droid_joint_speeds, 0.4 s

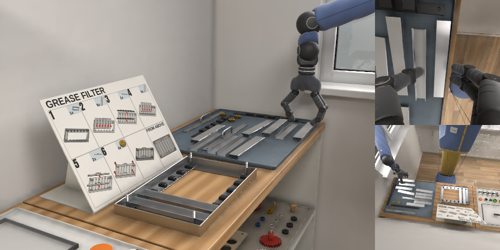R joints 96 78 -117 114 -70 -8 -60, 558 -565 54, 0 0 -100, -100 -7 0, 60, tips 0 -43 170, 15 40 170, -15 40 170. Torso joints 844. Base. Camera 56 973 488, 54 -80 -28, -83 -56 -1

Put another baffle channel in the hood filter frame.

[0.05, -0.17, -0.06, -0.18, 0.05, 0.09, -0.02, 0.78, 0.000, 0.017, -0.017, 0.000, -0.022, 0.000, 0.000, -0.022, 0.000, 0.001, 0.000, 0.000, 0.000]
